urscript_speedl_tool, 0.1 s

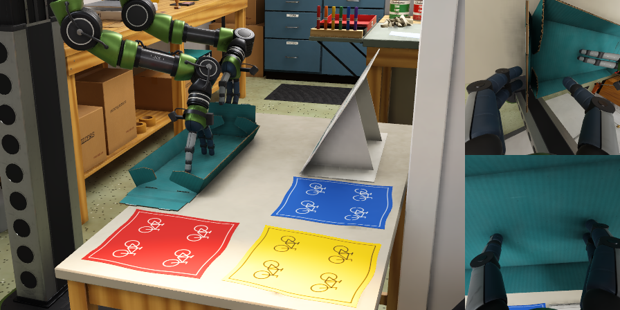R -102 605 1674, 0 100 0, 32 0 95, 126, tips 0 -75 146, 12 74 146, -12 74 147. L -27 523 1943, -15 87 -47, -28 -49 -83, 64, tips 0 42 146, 12 -40 146, -12 -40 147. Base. Camera 621, 0 34 94, 100 1 0

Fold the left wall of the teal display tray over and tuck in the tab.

speedl(in_tool([0.000, 0.000, 0.000, 0.00, 0.00, 0.00]), a=5) # right
rq_move(19) # right
set_thumb([0.000, 0.000, 0.000]) # right
set_index([0.000, 0.000, 0.000]) # right
set_middle([0.000, 0.000, 0.000]) # right
speedl(in_tool([0.003, -0.080, -0.058, -0.06, 0.01, 0.00]), a=5) # left
rq_move(126) # left
set_thumb([0.000, 0.000, 0.000]) # left
set_index([0.000, 0.000, 0.000]) # left
set_middle([0.000, 0.000, 0.000]) # left
set_base([0.000, 0.000, 0.00])
